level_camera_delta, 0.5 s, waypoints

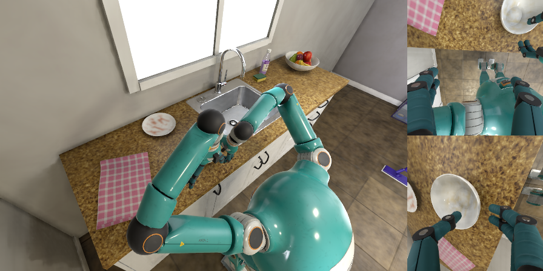R 102 711 528, -30 93 23, 73 38 -57, 49, tips 0 -34 146, 12 32 147, -12 32 147. L 35 563 341, 0 100 0, 77 0 64, 126, tips 0 75 145, 12 -74 147, -12 -74 147. Camera 1722, 4 74 67, 100 -5 0

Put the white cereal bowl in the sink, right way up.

R492539504500500500472t500514498i500489499m500489499 L500500500
